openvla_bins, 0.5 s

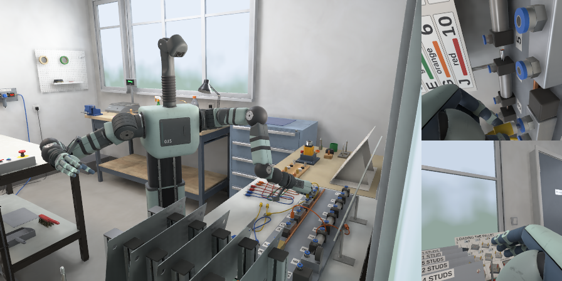R -388 91 904, 89 44 -11, -2 -22 -98, 81, tips 13 -10 103, 18 89 104, 3 90 105, -11 90 102. L 427 237 1288, 49 45 75, -84 1 54, 3, tips 11 -28 104, 13 -48 106, 6 -38 53, -8 -37 47. Base. Camera 632, -1 -97 -25

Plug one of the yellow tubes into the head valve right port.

128 128 128 128 128 128 255 128 128 128 128 128 128 128 128 128 128 128 128 128 132 131 124 130 123 0 129 119 122 130 137 121 128 128 128 128 128 128 128 128 128
